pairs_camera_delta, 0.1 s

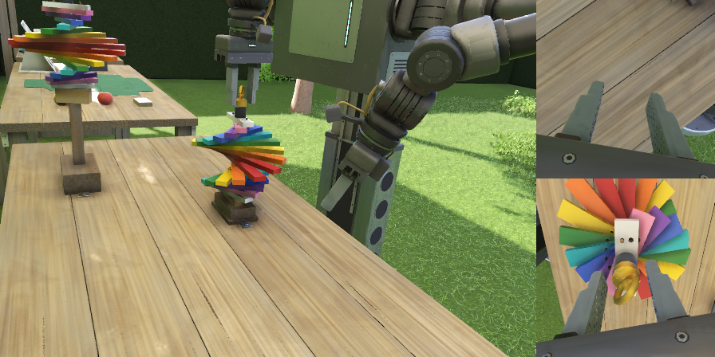R -55 -166 877, -8 93 36, -77 17 -62, 38. L 115 34 760, -47 76 46, 36 -31 88, 42. Base. Camera 427, 9 -93 -36

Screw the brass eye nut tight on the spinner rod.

R: position x=+0 y=+0 z=+0 rotation rx=+2.6 ry=-28.4 rz=-10.9 | L: position x=+0 y=+0 z=+0 | base forward=+0 left=+0 turn_left=+0.0
